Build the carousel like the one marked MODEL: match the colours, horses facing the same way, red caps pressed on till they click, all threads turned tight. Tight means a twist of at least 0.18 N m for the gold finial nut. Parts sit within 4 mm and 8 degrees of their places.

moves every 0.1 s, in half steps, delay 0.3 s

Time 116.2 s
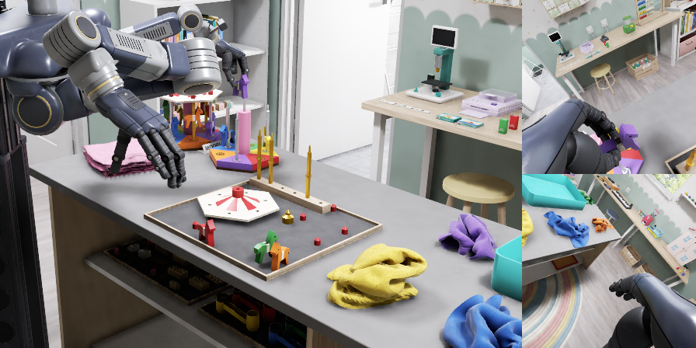C521 R453605536501600500593499463096t515488623i521606624m504606625r487607622l472604602e473579601 L482631794521596481426502432011t515467624i524441625m507441625r490458556l478458551e384609780

R506504498500500500500 L504502498500496500500
L498504508500480500500e464508488
L492508520500462500500e470524486
L492508524500452500500e484536488
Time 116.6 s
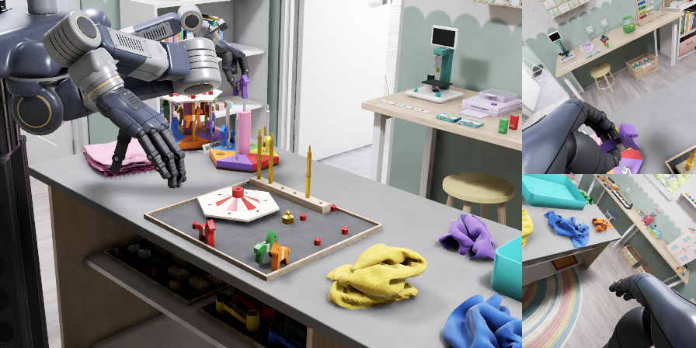C521 R453605536501600500593499463096t515488623i521606624m504606625r487607622l472604602e473579601 L483631794521596481427502432011t515467624i524441625m507441625r490458556l478458551e384609780

L494508526500450500500e492544488
L496510526500452500500e500546488
L496508522500456502500e496532490
L498506512500472502500
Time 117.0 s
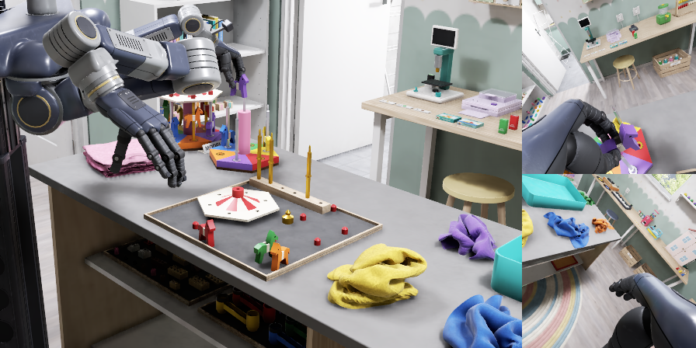C521 R453605537502600500593498463096t515488623i521606624m504606625r487607622l472604602e473579601 L480632799526596488450502414011t515467624i524441625m507441625r490458556l478458551e386613779

hold
hold
hold
hold
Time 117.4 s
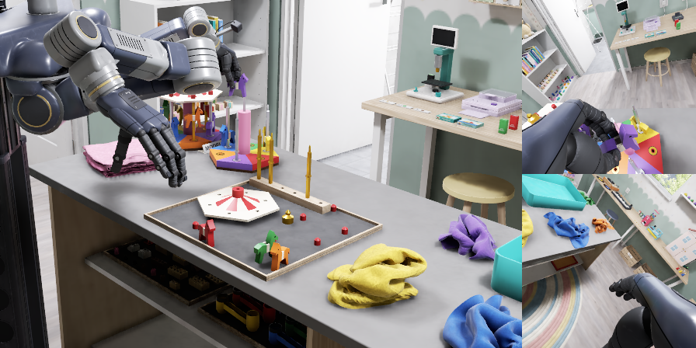C521 R453605537502600500593498463096t515488623i521606624m504606625r487607622l472604602e473579601 L479633803528596495474502403011t515467624i524441625m507441625r490458556l478458551e392619779

hold
L504502498
L504502496
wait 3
L502524500
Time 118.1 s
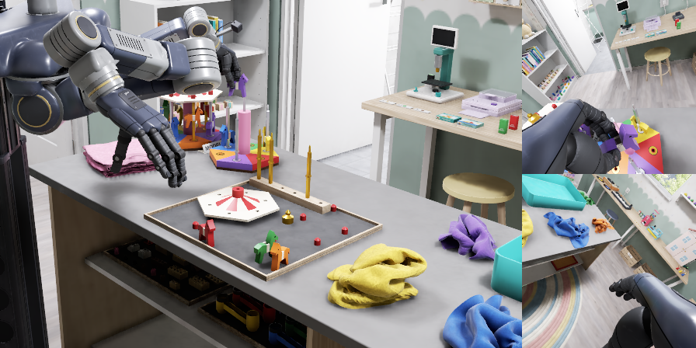C521 R453605537502600500593498463096t515488623i521606624m504606625r487607622l472604602e473579601 L479633803527596495474502404011t515467624i524441625m507441625r490458556l478458551e392619779

L502548502
L502556504
L502556504e450534477
L502556502e450532475
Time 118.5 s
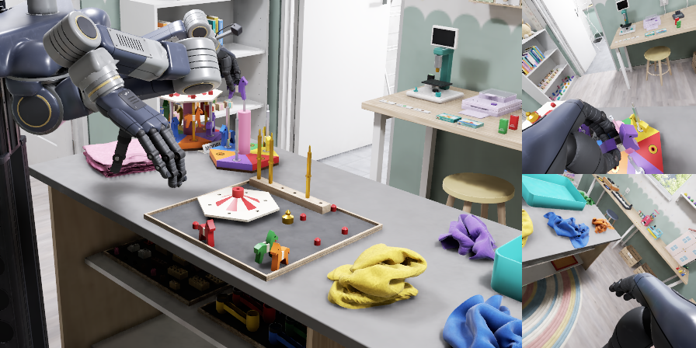C521 R453605537502600500593498463096t515488623i521606624m504606625r487607622l472604602e473579601 L479637803527596495474502404011t515467624i524441625m507441625r490458556l478458551e392620779

L502556502e454530475
L504552500
L504550498
L502556500
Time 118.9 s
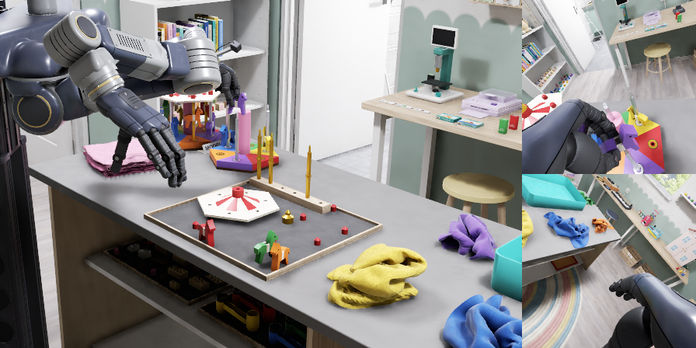C521 R453605537502600500593498463096t515488623i521606624m504606625r487607622l472604602e473579601 L479649803527596494474502404011t515467624i524441625m507441625r490458556l478458551e389627775

L502566500e456534468
L504574500e456534466
L504576500e467554454
L504572500e475572438
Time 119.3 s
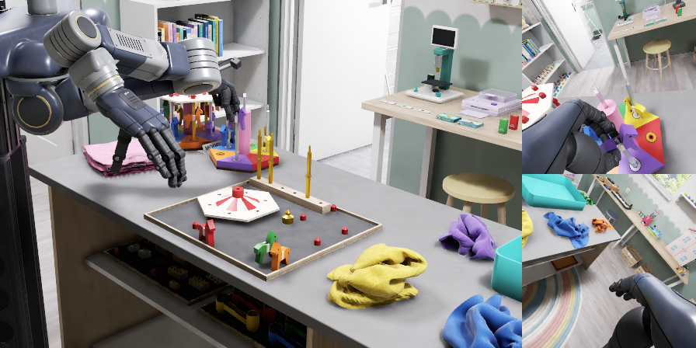C521 R453605537502600500593498463096t515488623i521606624m504606625r487607622l472604602e473579601 L479661803527596494474502404011t515467624i524441625m507441625r490458556l478458551e388634772

L504564500e481568434
L502550502e479550444
L502536500e476534458
L502520500
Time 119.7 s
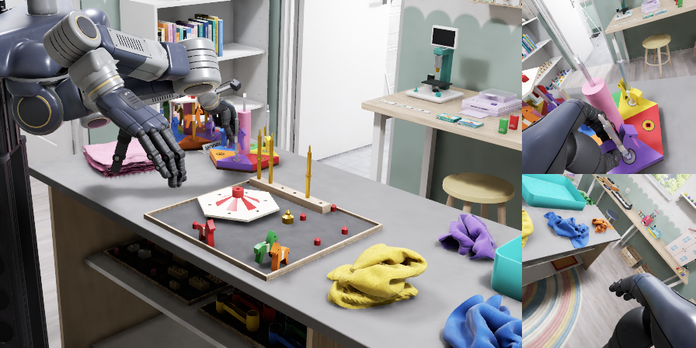C521 R453605537502600500593498463096t515488623i521606624m504606625r487607622l472604602e473579601 L479677803527596494474502404011t515467624i524441625m507441625r490458556l478458551e387645764

hold
L504506500
hold
Lt502489497i498506498m499506497r500499500
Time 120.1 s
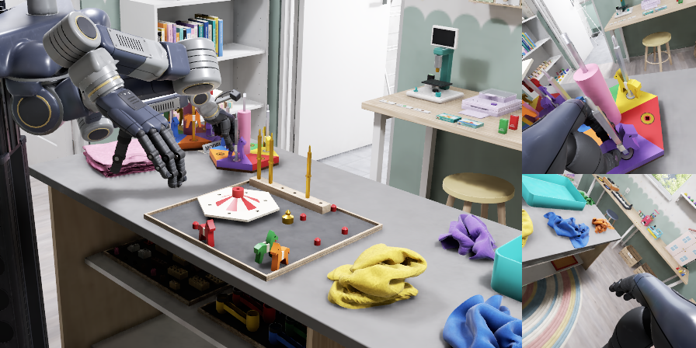C521 R453605537502600500593498463096t515488623i521606624m504606625r487607622l472604602e473579601 L479683803528596495474502404011t515467624i524441625m507441625r490458556l478458551e389652757

L504504500t501496499i499502499m500502499r500499500e476510480
Lt500501500i500499500m500499500r500501500e478514476
Lt500502500i501498500m500498500r500501500
Lt500503500i501497500m500496500
Li500497500
